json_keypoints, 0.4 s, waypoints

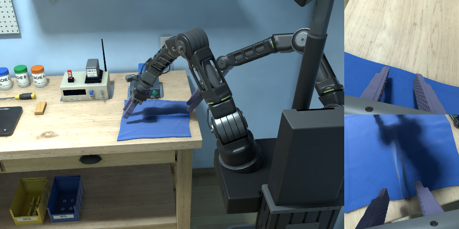R 444 287 67, 3 56 -83, 100 -9 -3, 48. L 447 580 50, 0 53 -85, 100 0 0, 46. Camera -946 477 994, 82 -6 -57, -8 -100 -1
{"right": {"points": [440.4, 219.9, 166.5, 410.1, 289.8, 67.8, 477.4, 283.5, 65.8]}, "left": {"points": [446.3, 516.8, 152.0, 479.6, 580.1, 50.2, 413.7, 580.3, 50.1]}}

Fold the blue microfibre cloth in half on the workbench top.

{"right": {"points": [447.1, 232.7, 147.6, 414.6, 303.6, 50.7, 480.1, 303.7, 51.0]}, "left": {"points": [446.1, 516.9, 152.0, 479.4, 580.2, 50.1, 413.5, 580.4, 50.1]}}
